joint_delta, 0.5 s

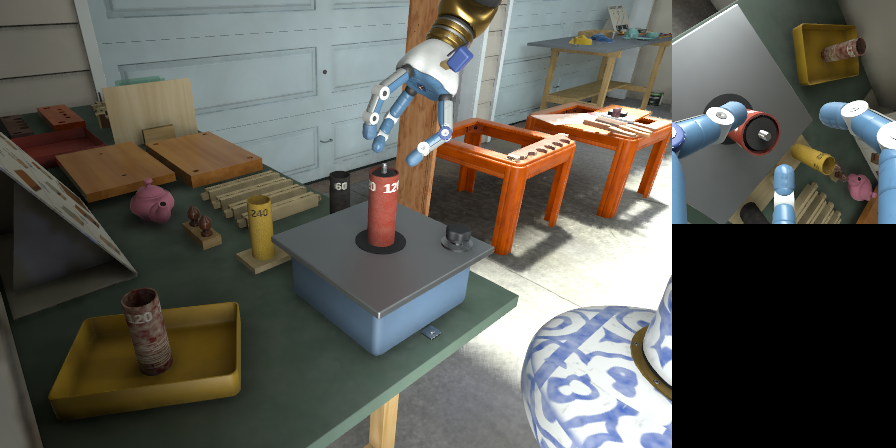R joints 130 -27 106 107 61 90 -67, 470 104 161, 3 62 -79, 88 36 32, 63, tips 0 -40 146, 34 20 147, -34 20 147. Torso joints 505. Camera 39 538 357, 69 -55 -47, -62 -78 0

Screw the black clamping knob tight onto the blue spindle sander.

R470550481475327508290501t500500500i500500500m500500500
